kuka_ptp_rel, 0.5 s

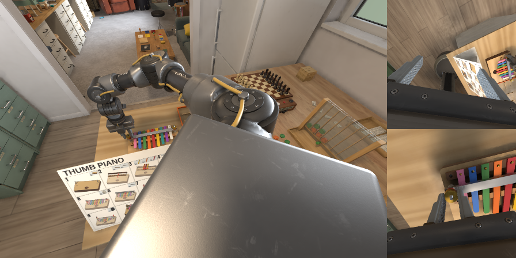R joints 77 36 -96 73 -75 -6 -2, 575 -339 870, 0 -1 -100, -78 -63 0, 24. L joints 128 -11 -143 43 -83 68 129, 624 109 1280, 0 0 -100, 0 -100 0, 110. Torso joints 809. Head -66 52. Camera 80 -68 1498, 25 -56 -79, -91 -41 0

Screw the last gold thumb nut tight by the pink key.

R: PTP_REL {A1 0.45, A2 -0.13, A3 -1.28, A4 0.00, A5 0.85, A6 0.65, A7 16.09}
R: GRIP(0.0)
L: PTP_REL {A1 -0.14, A2 0.22, A3 0.80, A4 0.09, A5 -0.42, A6 -0.80, A7 -0.05}
SET_torso({t1 1.4})
